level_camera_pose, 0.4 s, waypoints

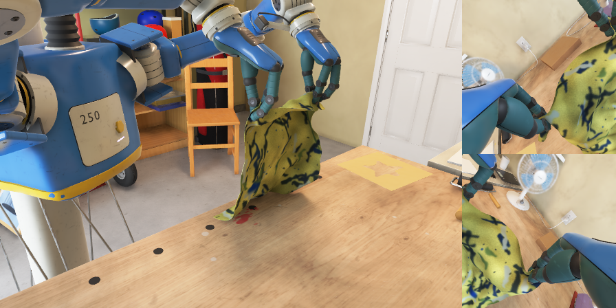R 46 173 580, 0 100 0, 86 0 -52, 0, tips 15 42 126, 22 50 126, 5 47 126. L 181 188 736, 0 100 0, -63 -1 78, 0, tips 15 -38 125, 21 -50 126, 5 -48 124. Camera 433, 0 40 92, 100 -1 0
R512543395500600500586500448000t500500500i500500500m500500500 L545547434500600500437499578000t500500500i500500500m500500500

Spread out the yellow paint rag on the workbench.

R521558383500600500583500444000t504537482i495476488m500489493 L557560420500600500442500581000t504466483i497523489m500507496
